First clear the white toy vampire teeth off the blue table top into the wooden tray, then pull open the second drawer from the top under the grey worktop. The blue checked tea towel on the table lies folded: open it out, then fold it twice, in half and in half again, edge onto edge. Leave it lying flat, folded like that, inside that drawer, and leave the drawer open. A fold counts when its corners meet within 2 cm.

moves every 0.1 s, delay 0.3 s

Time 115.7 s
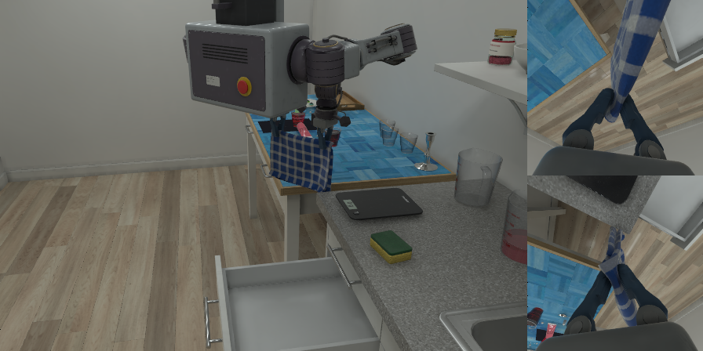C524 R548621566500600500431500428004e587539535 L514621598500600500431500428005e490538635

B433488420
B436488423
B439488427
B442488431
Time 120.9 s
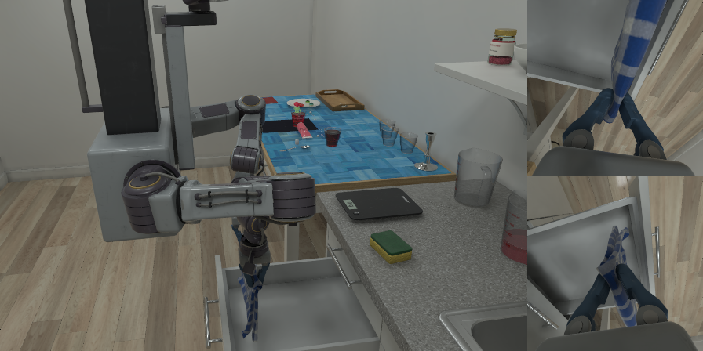C524 R495674471500600500401500484004e514592427 L487674517500600500401500484004e492591565

R500521500e500522500 L500521500e500521500
R500521500e500521500 L500521500e500520500
R500518500e500519499 L500518500e499519501
R500513500e499515499 L500513500e499516501
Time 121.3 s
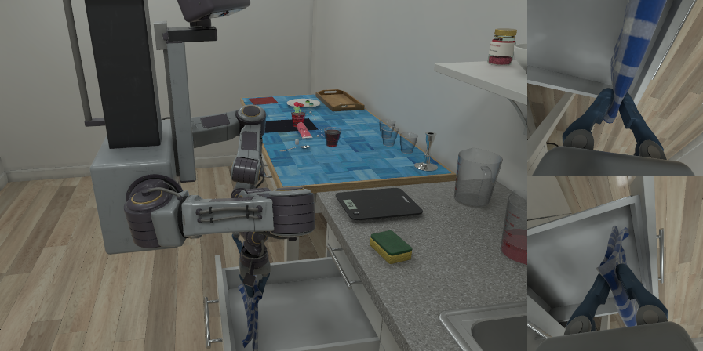C524 R495682471500600500401500484004e514599427 L487682517500600500401500484004e492599565

R500507500 L500508500
L500503500
hold
hold
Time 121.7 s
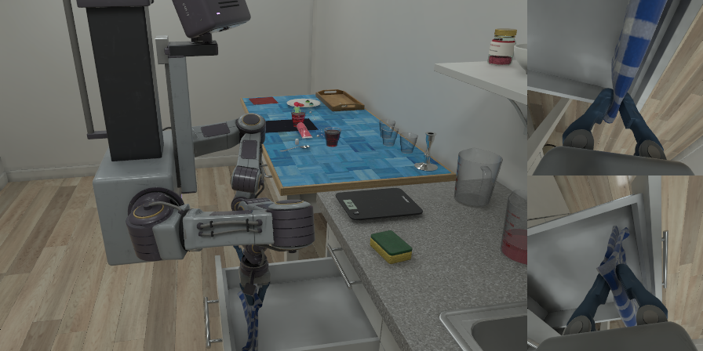C524 R495687471500600500401500484004e514605427 L487687517500600500401500484004e492604565

hold
R500501500
hold
R503502500 L503502501
R513507501500500499500 L513507502500500499500
R525513502500501498500 L525513503500500498500
R537520503501501497500 L538520504500500497500
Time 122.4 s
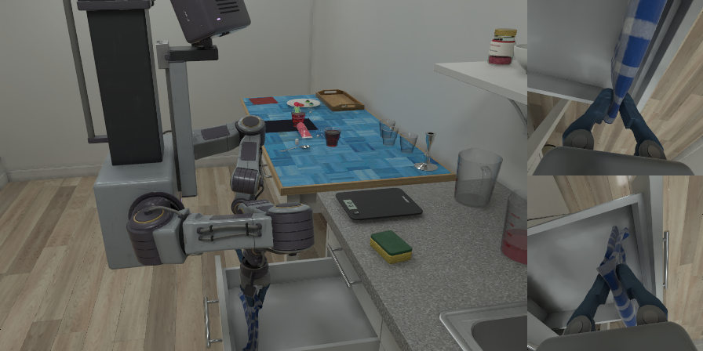C524 R495688471500600500401500484004e514605427 L487688517500600500401500484004e492604565

R544525504501501496500 L545525505500501496500
R547529504501500495500 L548529506500501495500
R547532505501500494500 L548532507501501493500
R547535506501500492500 L546535508501500492500
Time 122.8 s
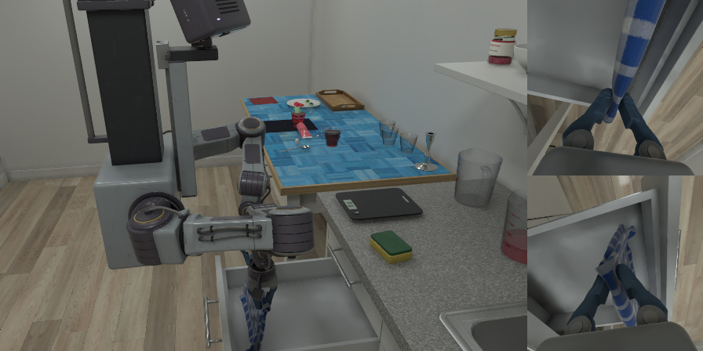C524 R503692472501600500401501484004e514608427 L496692518501600500401501484004e492607565

R546537506501500492500 L545536507501500491500e502525490
R545538506502500491500e499526511 L544538507501500491500e502527488
R544538506502500490500 L544539507501500491500e501528487
R544539505502500490500 L544539507501500490500
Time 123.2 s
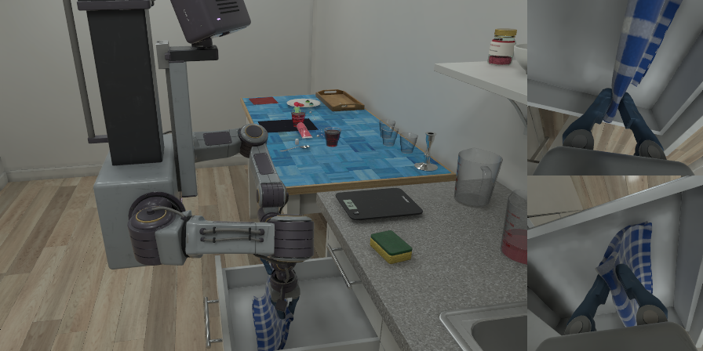C524 R518703474507600501401507484004e514614430 L511703521508600501402508484004e493613562

R542538505502500490500 L542538506501500490500
R537534505502500490500 L537534505501500490500
R531530504501500491500 L531529505501501491500
R523525503501500493500 L523525503501500493500
